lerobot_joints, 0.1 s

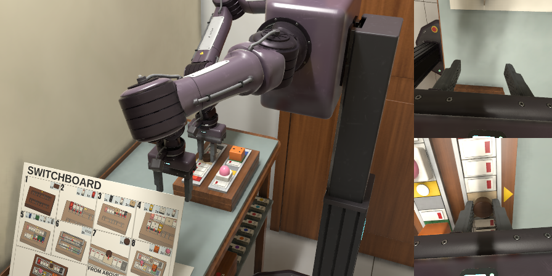R joints 82 16 -121 105 -59 -15 86, 335 -42 89, 0 0 -100, 100 1 0, 29. L joints 96 71 -123 134 -68 -17 -120, 293 260 180, 0 0 -100, 100 2 0, 70. Torso joints 846. Base. Camera -171 1081 935, 35 -77 -53, -91 -40 -1
{"right_j1.pos": 82.0, "right_j2.pos": 15.6, "right_j3.pos": -121.0, "right_j4.pos": 104.5, "right_j5.pos": -59.4, "right_j6.pos": -15.5, "right_j7.pos": 86.0, "right_grip.pos": 26, "left_j1.pos": 96.3, "left_j2.pos": 70.8, "left_j3.pos": -123.1, "left_j4.pos": 133.6, "left_j5.pos": -68.3, "left_j6.pos": -16.8, "left_j7.pos": -120.1, "left_grip.pos": 63, "t1.pos": 846.0, "forward.pos": 0.0, "left.pos": 0.0, "turn_left.pos": 0.0}

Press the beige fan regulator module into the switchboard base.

{"right_j1.pos": 80.6, "right_j2.pos": 15.1, "right_j3.pos": -122.0, "right_j4.pos": 102.6, "right_j5.pos": -58.0, "right_j6.pos": -15.9, "right_j7.pos": 84.7, "right_grip.pos": 40, "left_j1.pos": 96.5, "left_j2.pos": 70.8, "left_j3.pos": -123.0, "left_j4.pos": 133.5, "left_j5.pos": -68.6, "left_j6.pos": -16.4, "left_j7.pos": -120.0, "left_grip.pos": 63, "t1.pos": 844.6, "forward.pos": 0.0, "left.pos": 0.0, "turn_left.pos": 0.0}
